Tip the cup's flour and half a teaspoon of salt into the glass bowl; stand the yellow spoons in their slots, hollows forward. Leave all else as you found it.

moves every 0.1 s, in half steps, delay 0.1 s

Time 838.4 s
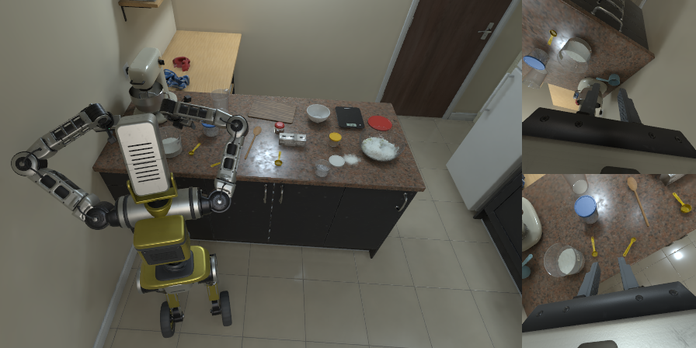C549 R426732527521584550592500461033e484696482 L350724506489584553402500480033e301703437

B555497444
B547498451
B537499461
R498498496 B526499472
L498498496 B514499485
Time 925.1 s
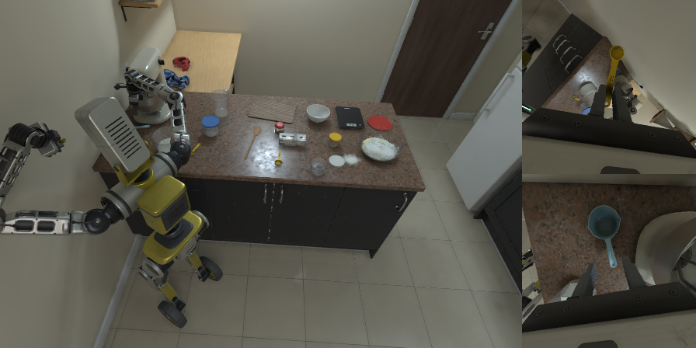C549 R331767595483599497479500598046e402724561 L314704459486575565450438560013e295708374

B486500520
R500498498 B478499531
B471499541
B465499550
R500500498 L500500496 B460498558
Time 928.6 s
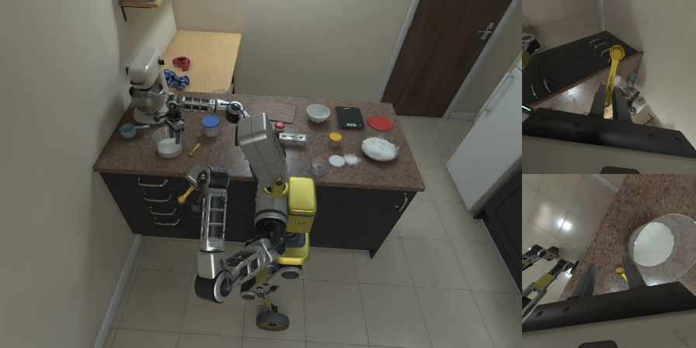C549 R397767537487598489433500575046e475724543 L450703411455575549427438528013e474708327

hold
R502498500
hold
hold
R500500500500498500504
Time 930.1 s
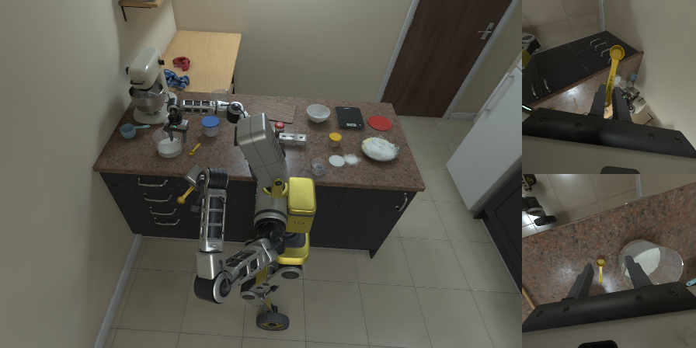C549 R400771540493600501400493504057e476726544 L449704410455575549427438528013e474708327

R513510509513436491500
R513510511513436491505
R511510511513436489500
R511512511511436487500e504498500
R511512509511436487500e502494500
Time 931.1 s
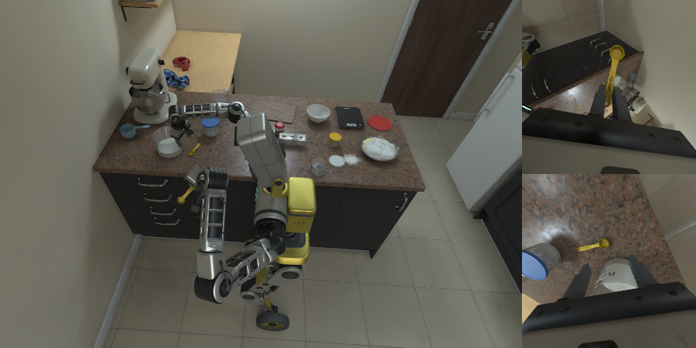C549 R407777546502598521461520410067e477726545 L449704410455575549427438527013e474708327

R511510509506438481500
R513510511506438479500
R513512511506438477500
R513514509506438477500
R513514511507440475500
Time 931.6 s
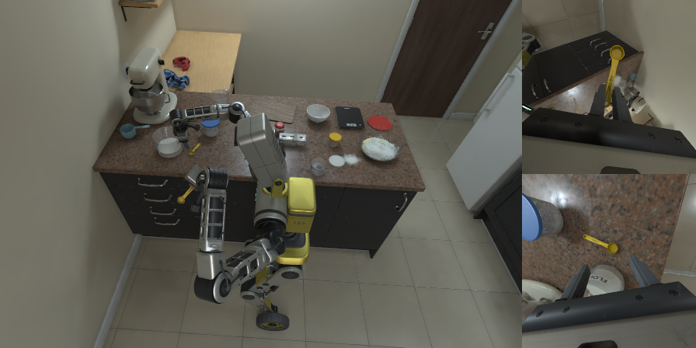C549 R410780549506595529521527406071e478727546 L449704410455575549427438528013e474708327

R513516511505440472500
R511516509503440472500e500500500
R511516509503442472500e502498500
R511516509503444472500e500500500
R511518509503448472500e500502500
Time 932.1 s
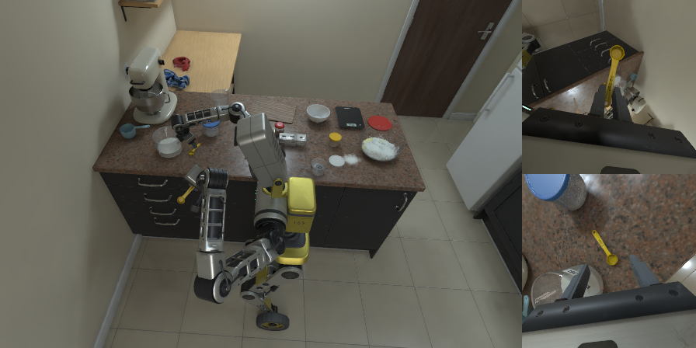C549 R413784552510592537569520431071e478728546 L449704410455575549427438528013e474708327

R509518509502456476500
R507514507502466482500
R506510505501478488500
R504506502499486492500
R502504500499490494500
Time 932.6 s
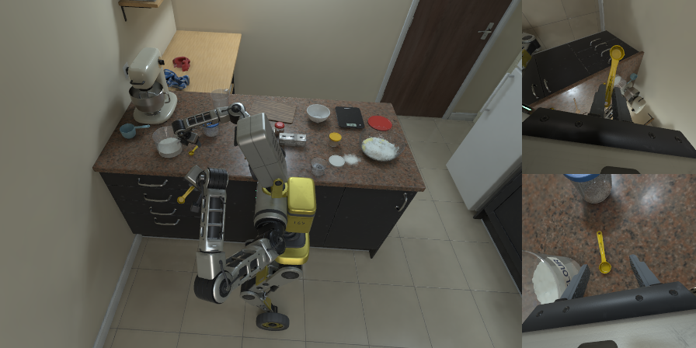C549 R416788554513589544594503467071e478729546 L449704410455575549427438527013e474708327

R500502500500494496500
hold
hold
hold
R503524508
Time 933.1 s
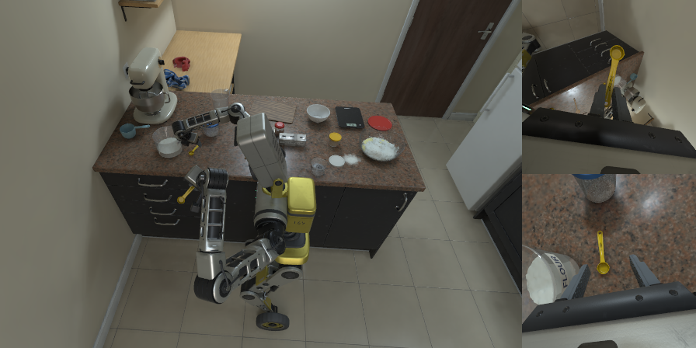C549 R416789554514588545596500471071e478729546 L449704410455575549427438527013e474708327

R506550517500498500500
R510560523
R508554521500498500500
R507544515
R503536510
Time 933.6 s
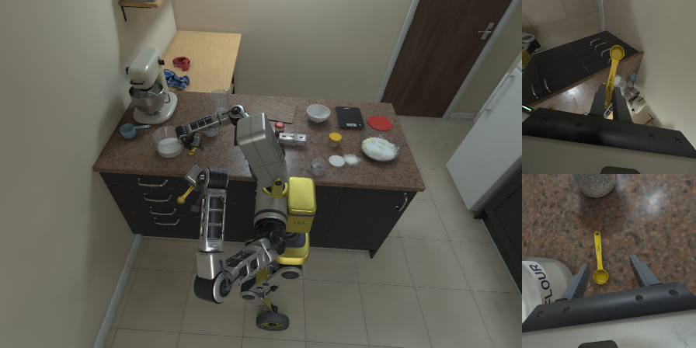C549 R417798558513588545596500472071e479733548 L449704410455575549427438528013e474708327

R501530508
R501526506
R502516502
R500506500500500502473
hold
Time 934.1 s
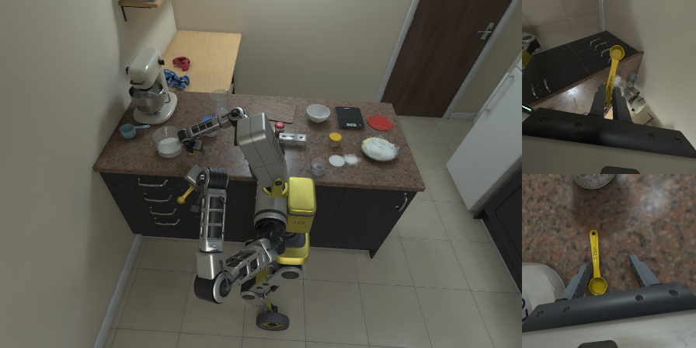C549 R418807560513588545596500473071e478736548 L449704410455575549427438527013e474708327

hold
hold
R498504502500498500473
hold
R500504502500500500500
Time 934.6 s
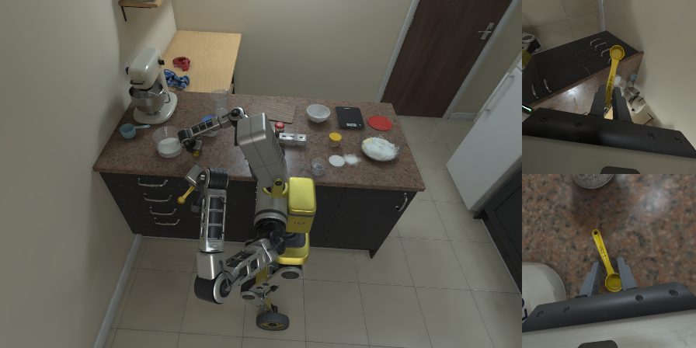C549 R418807560513588545596500473019e478736548 L449704410455575549427438527013e474708327

hold
R500504502500500500482
hold
R502498500
R502472500
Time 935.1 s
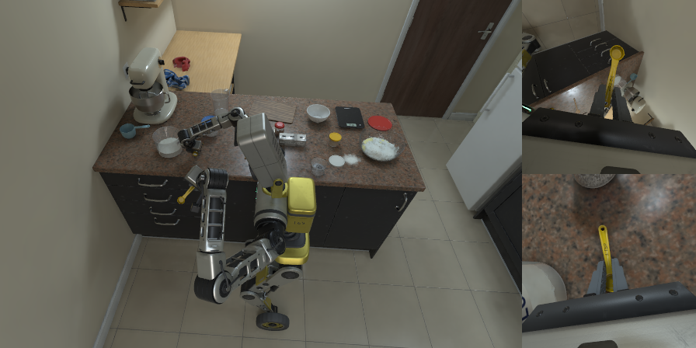C549 R418807560512588545596500473012e478736548 L449704410455575549427438527013e474708327

R500440500
R498408500
R500390500e512456499
R500380502e509452495
R500376502e505454490
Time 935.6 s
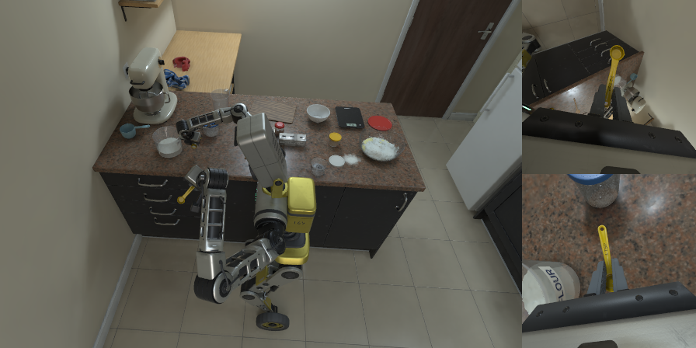C549 R418789560512588545596500473012e481730549 L449704410455575549427438528013e474708327

R500382500
R500392500
R500414500
R500436500
R500464500
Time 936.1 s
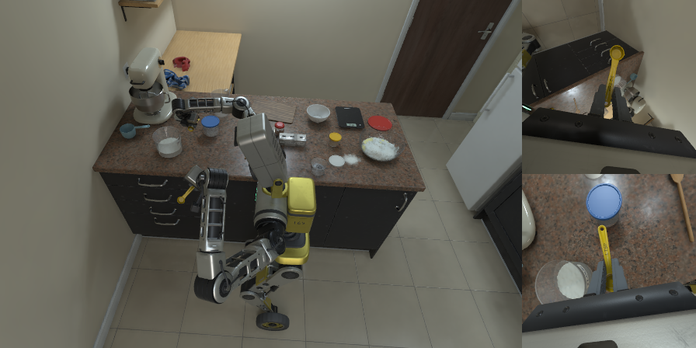C549 R418760560512588545596500473012e482719546 L449704410455575549427438527013e474708327

R500488500
hold
hold
hold
hold
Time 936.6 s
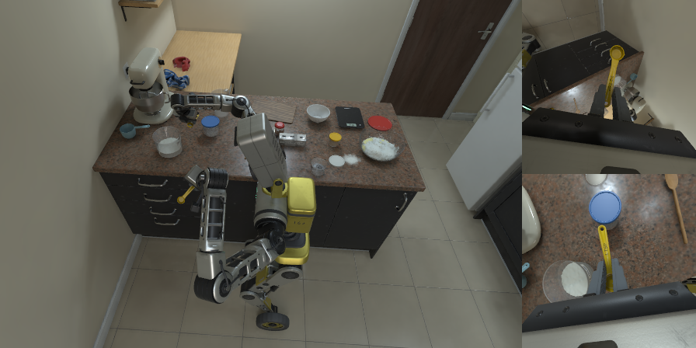C549 R418755560513588545596500473012e482718545 L449704410455575549427438528013e474708327

R498502500
hold
hold
hold
B498500497
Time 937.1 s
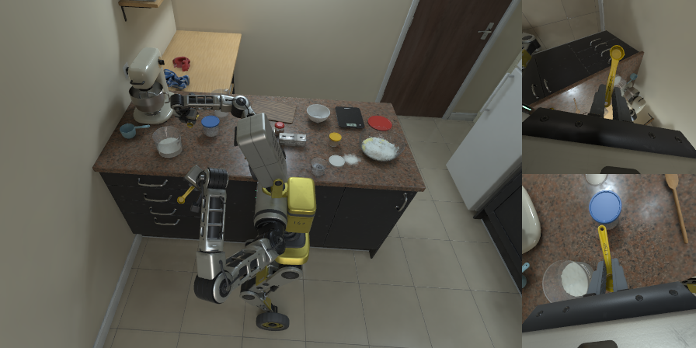C549 R418755560513588545596500473012e482718545 L449704410455575549427438527013e474708327

B490500487
B477501472
R508498503 B465501457
B455502446
R504498502 L504498502 B448503437
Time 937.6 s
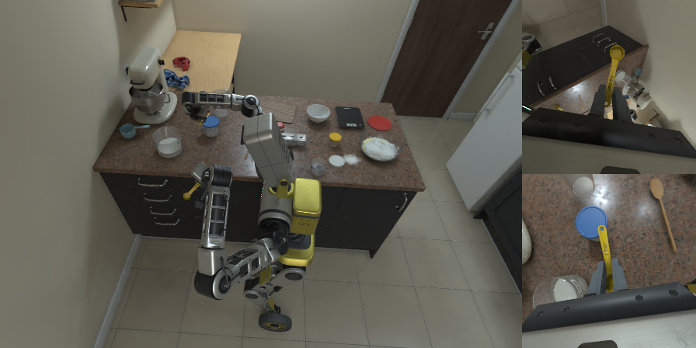C549 R436755568516588544594500466012e499718548 L456704415460575553429438533013e475708330

R502500500 B443504431
R502498500500502500500 B440504427
R502498500 B440504427
B444504431
R498500498 B450503438
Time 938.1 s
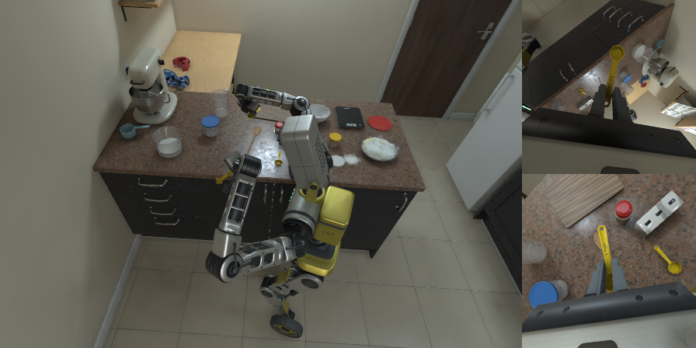C549 R505755582527588538582500442012e560718546 L485704430474575561440438550013e481708343

B457502447
B466501459
R496502500 B478501473
L494502499 B490500487
R492502499 B500500492
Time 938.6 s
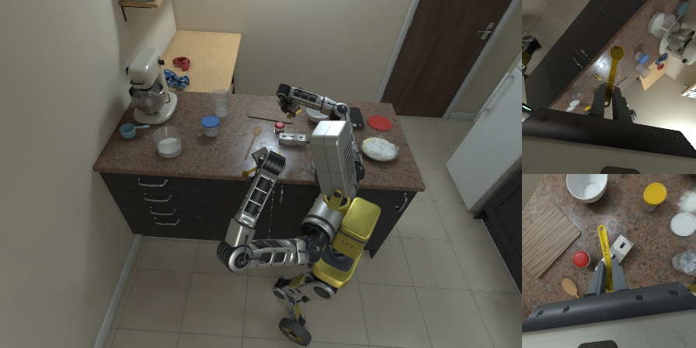C549 R554755581533588533570500429012e601718536 L507703435485575565450438560013e487708350

B505500486
R498500502 B507500472
R504500502 B508500459
B510499448
L502500502 B512499439
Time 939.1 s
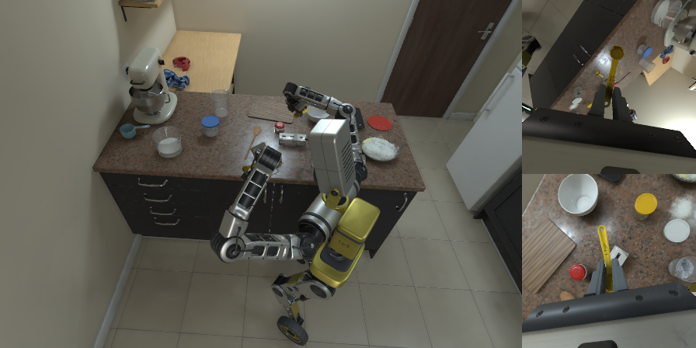C549 R565755584536588530564500423012e609718536 L506704442491575566455438564013e480708359

B514499432
R502500500 B515499427
B515499424
R502500500 B515499423
B516499425
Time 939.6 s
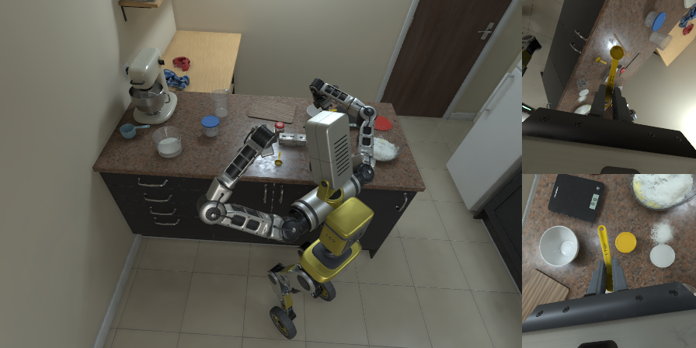C549 R600755589542588521545500411012e634718531 L510704465506575566470438573013e464708394

B515499429
B513499436
B511499444
B510499454
R498500500 B508500465
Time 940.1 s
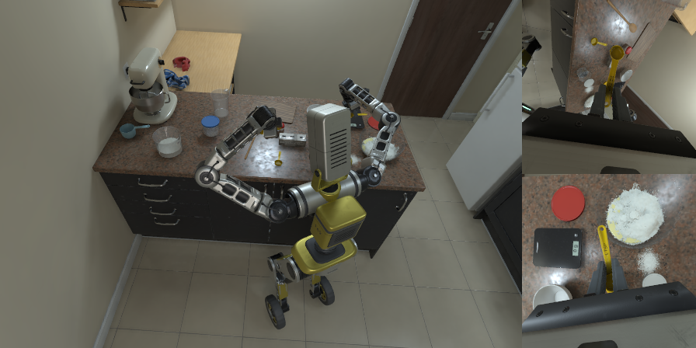C549 R643755584546588508518500402012e657718521 L522704490524575562492438578013e458708431

R496500502 L498500500 B505500477
B502500490
R498498500
L498500498
R498500500500498500500
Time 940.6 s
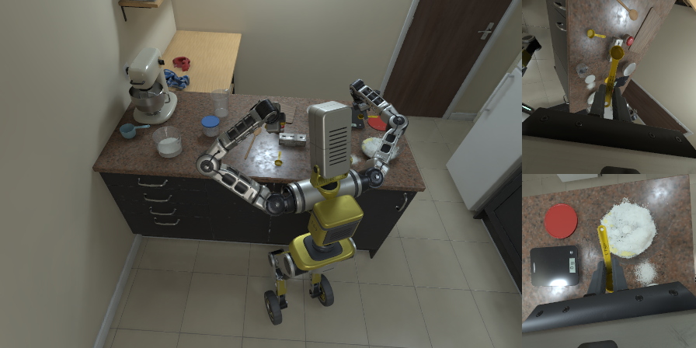C549 R653755582547588505511500401012e663718517 L526704496529575560498438578013e458708442

hold
hold
hold
L498530516495498508500
L497562532488496515500
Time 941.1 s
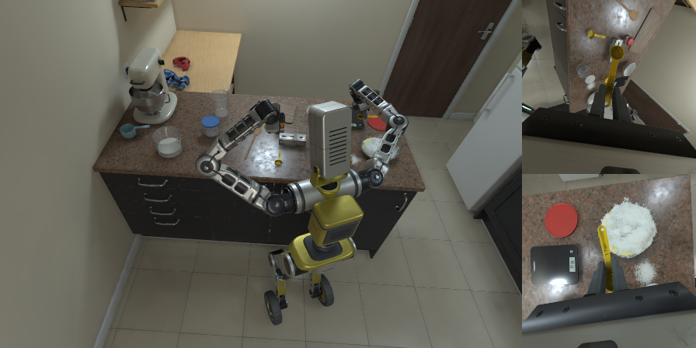C549 R653755582547588505512500401012e663718517 L525704496529575560498438578013e458708441

L495590548484494522500
L492606554481492526500e512506541
L495616552479492528500e517506548
L497622548479492530500e524508557
L495624548477492532500e530512563
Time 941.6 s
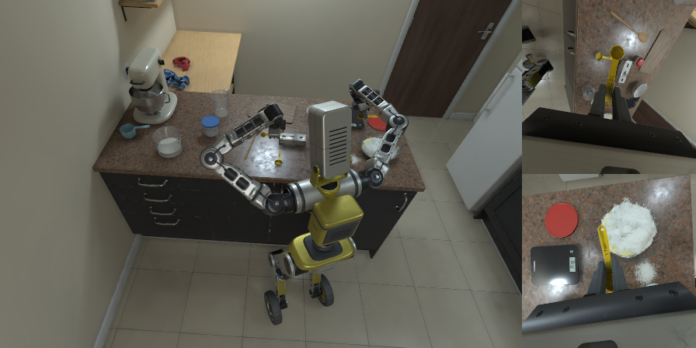C549 R653755582546588505512500401012e663718517 L524728508509587549504451587013e460710451

L491622545477492530500e533518566
L490622541477492530500e537524568
L492624539475492532500e545526571
L492624539475492532500e555530574
L492622539475492530500e557538570
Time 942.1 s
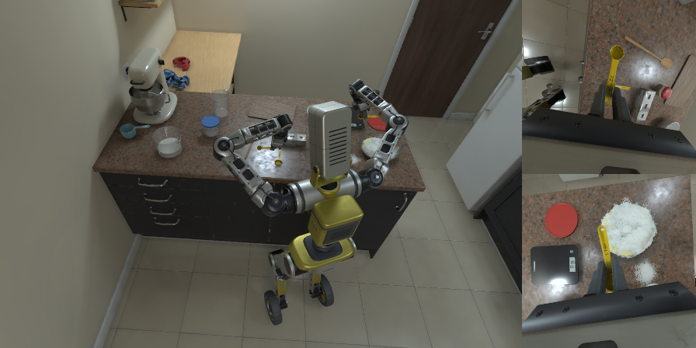C549 R653755582547588505512500401012e663718517 L522762520480594527509474596013e470715470

L492616535477494528500
L495606530479494524500
L496584522484494518500
L497566514489496511500
L497556508495498506500
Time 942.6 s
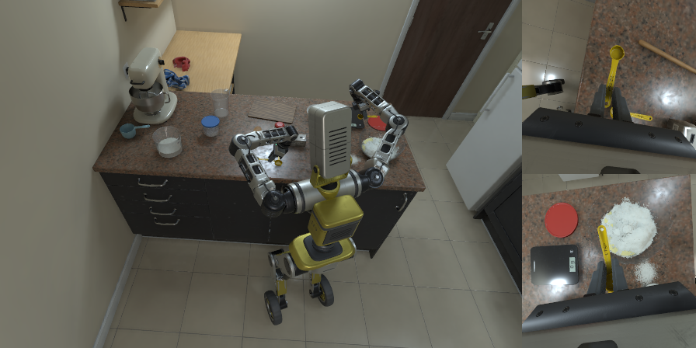C549 R653755582546588505512500401012e663718517 L520791528457590505506497600013e485727486

L500550504498500504500
L500544502
L500540500e504516504
L500528500e502508502
L500516500
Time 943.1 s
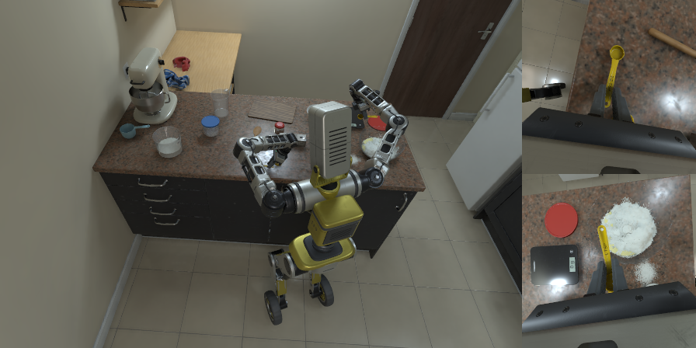C549 R653755582546588505512500401012e663718517 L520804530453588502505500600013e489734489

L500508500
hold
hold
hold
L500498500500500500520
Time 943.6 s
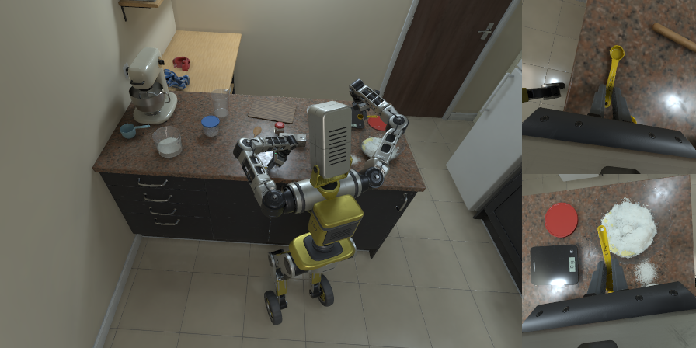C549 R653755582547588505512500401012e663718517 L520807530454589502505500600013e489735490

hold
L500500500
hold
L496492500499500492500
L492476499498500478500
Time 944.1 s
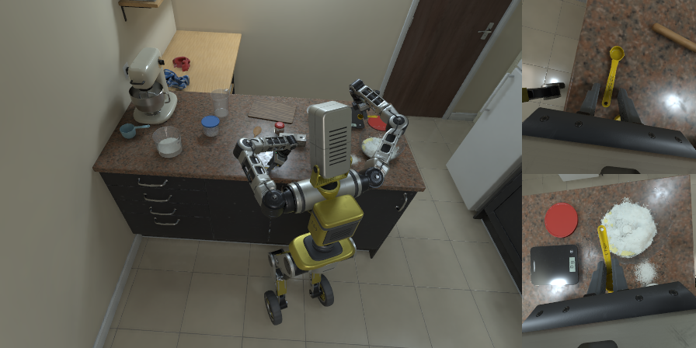C549 R653755582546588505512500401012e663718517 L520807530454589502505500600033e489735490

L486470501498500462500
L482480502497500447500
L480490502498500439500
L480492502497500435500
L480492500496500437500
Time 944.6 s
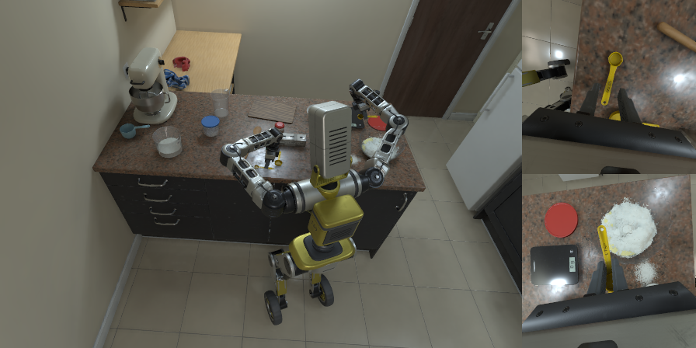C549 R653755582546588505512500401012e663718517 L516801530490599501505500600033e471737479

L480490500496500439500e451536447
L482490502497500447500e463528454
L486490503498500460500
L492494501499500474500
L496496500500500484500
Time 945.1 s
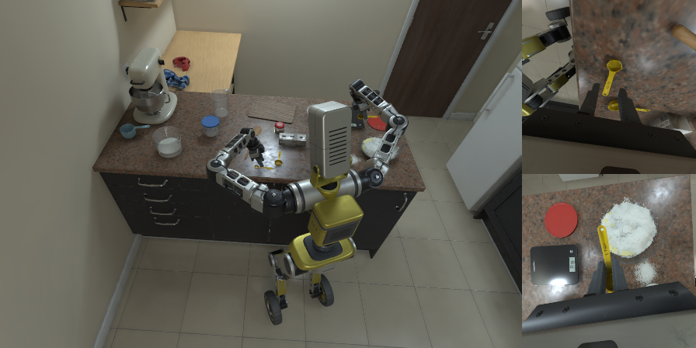C549 R653755582547588505512500401012e663718517 L511799530540592498506500600033e459746466

L498498500499500492500
L498500500
hold
hold
hold
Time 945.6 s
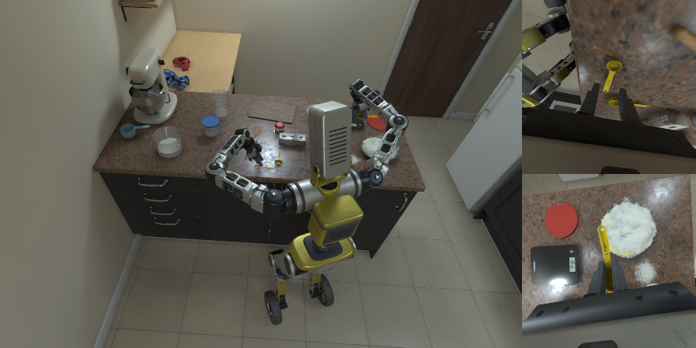C549 R653755582546588505512500401012e663718517 L510798530547588497506500600033e458748464

L498514502
L496528502
L498532500
L502526500
L504524500
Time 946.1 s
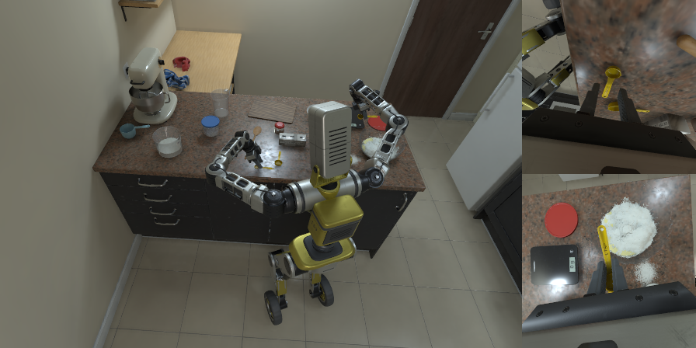C549 R653755582546588505512500401012e663718517 L510803530547588497506500600033e458750464

L504522500
L504514498
hold
L500500500
hold
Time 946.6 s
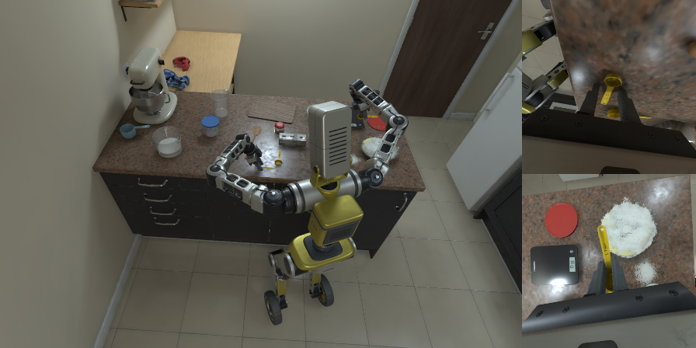C549 R653755582546588505512500401012e663718517 L511807530547588497506500600033e459752465

L500500500500500500467
hold
hold
hold
L500490500
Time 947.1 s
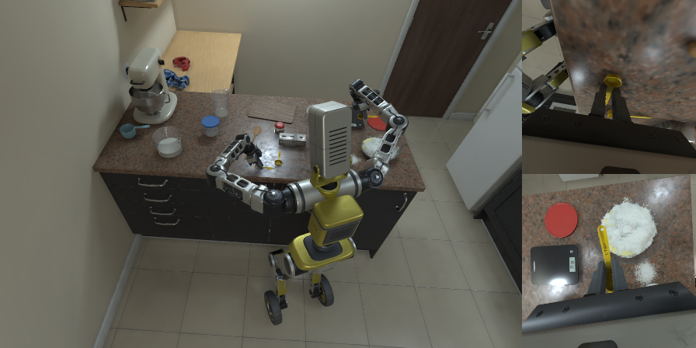C549 R653755582546588505512500401012e663718517 L511807530547588497506500600012e459752465

L500468500
L500448500
L500438500e496468498
L500440500
L500448500
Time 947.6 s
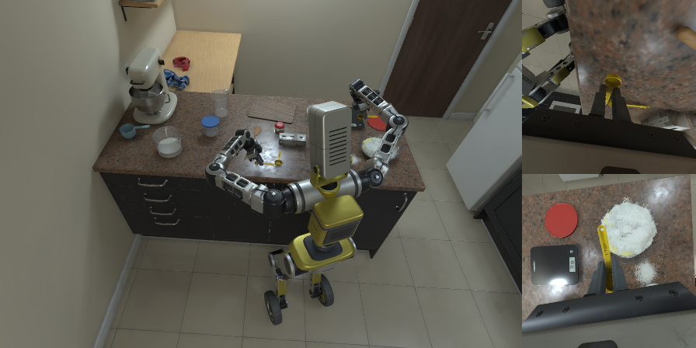C549 R653755582546588505512500401012e663718517 L511798530547588498505500600012e458747464

L500464500
L500484500
hold
hold
L508496517514508501500
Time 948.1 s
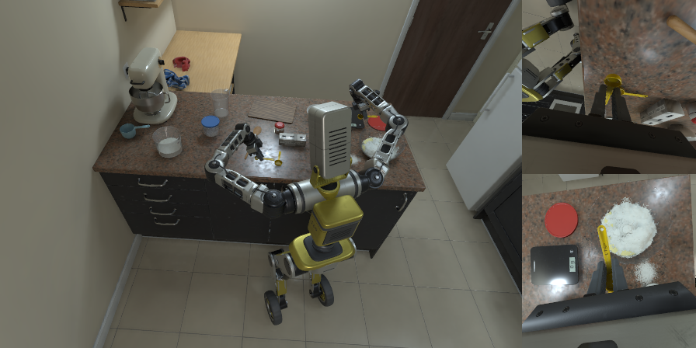C549 R653755582546588505512500401012e663718517 L511790530547588497506500600012e458744465

L516488536528518505500
L525482551537526510500
L530478559545530513500
L536476564551532515500e516486520
L537474566552534520500e518482520
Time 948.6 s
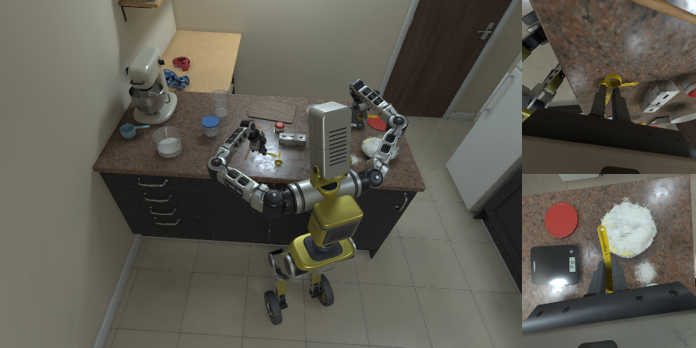C549 R653755582547588505512500401012e663718517 L516786540542590513524476594012e461743468

L537474566552534523500
L536476564550534525500
L536472562547534529500
L536474558547532533500
L539474554547530535500
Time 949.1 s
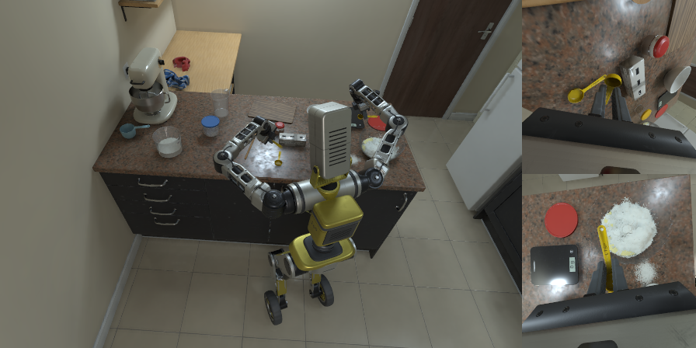C549 R653755582546588505512500401012e662718517 L526779557531585542559448562012e468740475

L539472552544530539500e532478525
L539472548542528543500e536472526
L538472544540526542500e536474524
L536472538537524546500
L534472536535522548500
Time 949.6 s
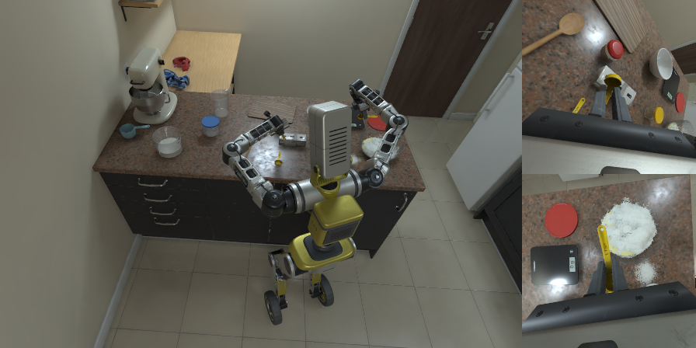C549 R653755582547588505512500401012e663718517 L536772571517572567589459521012e477734482

L533474532533520546500
L525482529528516541500
L519504528521510532500
L515526532514506522500
L509540529
